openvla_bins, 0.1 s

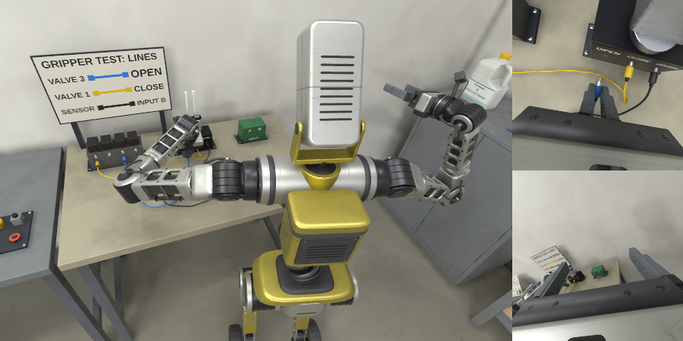R 431 -248 913, -56 -54 63, 80 -14 58, 110. L -279 -66 1227, -21 42 88, 93 -20 32, 12. Base. Camera 860, 7 -73 -68

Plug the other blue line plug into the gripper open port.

128 128 128 128 128 128 255 127 126 130 128 128 128 1 128 128 128
